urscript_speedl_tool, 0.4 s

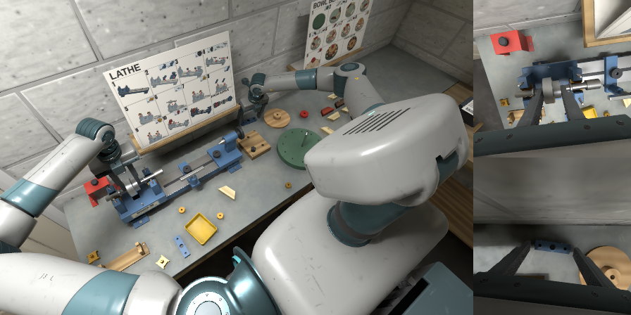R 75 897 873, -10 98 19, 89 0 45, 102. L -356 743 413, 0 100 -1, 82 0 57, 40. Base. Camera 926, 1 82 58, 100 -1 0

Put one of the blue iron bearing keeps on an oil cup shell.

speedl(in_tool([0.000, 0.001, 0.018, 0.00, 0.00, 0.00]), a=5) # right
rq_move(53) # right
speedl(in_tool([0.002, -0.001, 0.016, 0.00, 0.00, 0.00]), a=5) # left
rq_move(196) # left
set_base([0.000, 0.000, 0.000])
